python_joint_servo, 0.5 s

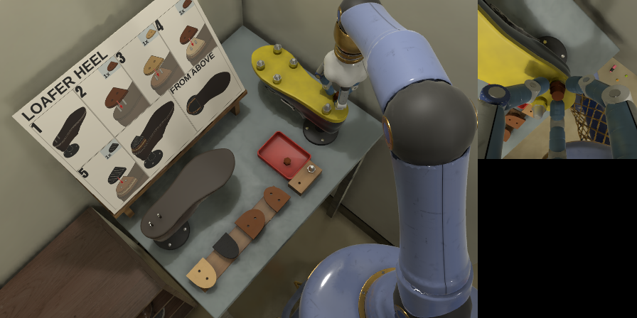R joints 18 26 -23 100 11 57 126, 428 -272 159, -1 0 -100, -99 -15 1, 23, tips 0 -19 146, 17 9 147, -17 10 147. Torso joints 513. Base. Camera 206 227 1008, 30 -26 -92, -74 -68 -5
arm.servo_j([0.323, 0.456, -0.400, 1.745, 0.197, 0.991, 2.193])
arm.gripper.move(0.023)
arm.move_thumb(0.000, -0.019, 0.146)
arm.move_index(0.017, 0.009, 0.147)
arm.move_middle(-0.017, 0.010, 0.147)
torso.move(0.513)
base.move(0.000, 0.000, 0.000)

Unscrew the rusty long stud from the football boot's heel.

arm.servo_j([0.317, 0.458, -0.407, 1.745, 0.201, 0.988, 2.224])
arm.gripper.move(0.013)
arm.move_thumb(0.000, -0.015, 0.147)
arm.move_index(0.013, 0.007, 0.147)
arm.move_middle(-0.012, 0.007, 0.147)
